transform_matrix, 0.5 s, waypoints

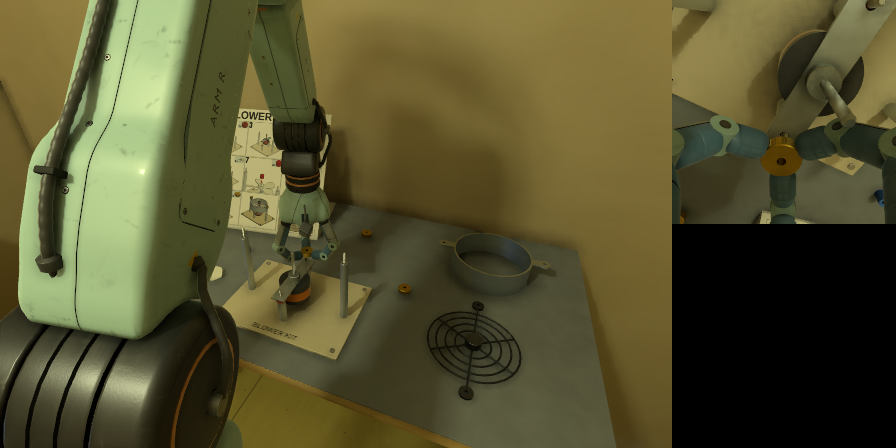R 411 98 83, -1 0 -100, 1 100 0, 20, tips 0 -20 132, 15 8 132, -15 8 132. Base. Camera -113 -190 526, 78 34 -53, 39 -92 0
matrix: -1.000 0.009 -0.010 0.411 0.009 1.000 0.001 0.098 0.010 0.001 -1.000 0.083; gripper: 0.020; thumb: 0.000 -0.020 0.132; index: 0.015 0.008 0.132; middle: -0.015 0.008 0.132
base: 0.000 0.000 0.000

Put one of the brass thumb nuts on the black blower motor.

matrix: -1.000 0.000 0.001 0.411 0.000 1.000 0.004 0.101 -0.001 0.004 -1.000 0.077; gripper: 0.005; thumb: 0.000 -0.014 0.128; index: 0.007 0.004 0.127; middle: -0.007 0.004 0.127
base: -0.001 0.000 0.000
